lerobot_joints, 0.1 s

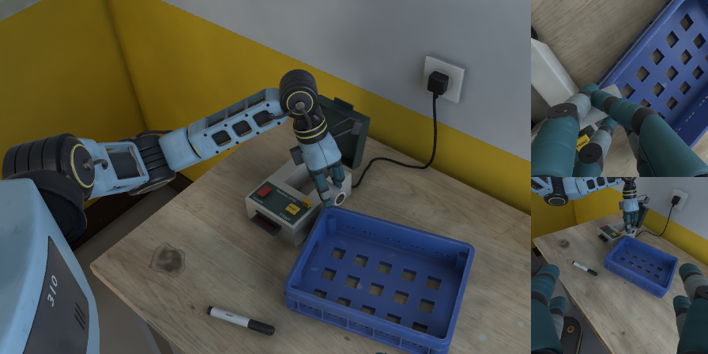R joints 35 44 -21 123 104 -74 48, 405 -52 366, 2 89 -45, 99 4 14, 112, tips 19 -66 131, 19 66 131, -19 66 131, -19 -66 131. L joints 10 44 11 96 -125 99 -75, 473 430 144, 23 -18 -96, 24 -94 24, 0, tips 18 -20 124, 19 -29 140, -19 -10 140, -19 11 140. Torso joints 836. Camera 390 -312 963, -4 70 -72, 99 -4 -9
{"right_j1.pos": 35.2, "right_j2.pos": 43.5, "right_j3.pos": -21.2, "right_j4.pos": 122.7, "right_j5.pos": 103.6, "right_j6.pos": -74.4, "right_j7.pos": 48.4, "right_grip.pos": 100, "right_thumb_x.pos": 18.6, "right_thumb_y.pos": -65.8, "right_thumb_z.pos": 131.2, "right_index_x.pos": 18.6, "right_index_y.pos": 65.7, "right_index_z.pos": 131.2, "right_middle_x.pos": -18.6, "right_middle_y.pos": 65.7, "right_middle_z.pos": 131.2, "right_ring_x.pos": -18.6, "right_ring_y.pos": -65.7, "right_ring_z.pos": 131.2, "left_j1.pos": 10.1, "left_j2.pos": 44.2, "left_j3.pos": 11.0, "left_j4.pos": 96.0, "left_j5.pos": -124.7, "left_j6.pos": 98.8, "left_j7.pos": -75.3, "left_grip.pos": 0, "left_thumb_x.pos": 17.9, "left_thumb_y.pos": -19.8, "left_thumb_z.pos": 124.4, "left_index_x.pos": 18.6, "left_index_y.pos": -28.7, "left_index_z.pos": 139.9, "left_middle_x.pos": -18.6, "left_middle_y.pos": -10.0, "left_middle_z.pos": 139.6, "left_ring_x.pos": -18.6, "left_ring_y.pos": 10.8, "left_ring_z.pos": 139.7, "t1.pos": 836.3}

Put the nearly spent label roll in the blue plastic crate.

{"right_j1.pos": 35.0, "right_j2.pos": 43.6, "right_j3.pos": -21.1, "right_j4.pos": 122.8, "right_j5.pos": 103.7, "right_j6.pos": -74.3, "right_j7.pos": 48.2, "right_grip.pos": 100, "right_thumb_x.pos": 18.6, "right_thumb_y.pos": -65.8, "right_thumb_z.pos": 131.2, "right_index_x.pos": 18.6, "right_index_y.pos": 65.7, "right_index_z.pos": 131.2, "right_middle_x.pos": -18.6, "right_middle_y.pos": 65.7, "right_middle_z.pos": 131.2, "right_ring_x.pos": -18.6, "right_ring_y.pos": -65.7, "right_ring_z.pos": 131.2, "left_j1.pos": 19.0, "left_j2.pos": 40.0, "left_j3.pos": 0.4, "left_j4.pos": 95.8, "left_j5.pos": -126.8, "left_j6.pos": 100.3, "left_j7.pos": -73.5, "left_grip.pos": 0, "left_thumb_x.pos": 17.9, "left_thumb_y.pos": -28.3, "left_thumb_z.pos": 118.1, "left_index_x.pos": 18.6, "left_index_y.pos": -1.3, "left_index_z.pos": 134.3, "left_middle_x.pos": -18.6, "left_middle_y.pos": -24.1, "left_middle_z.pos": 141.3, "left_ring_x.pos": -18.6, "left_ring_y.pos": 10.6, "left_ring_z.pos": 139.6, "t1.pos": 836.9}
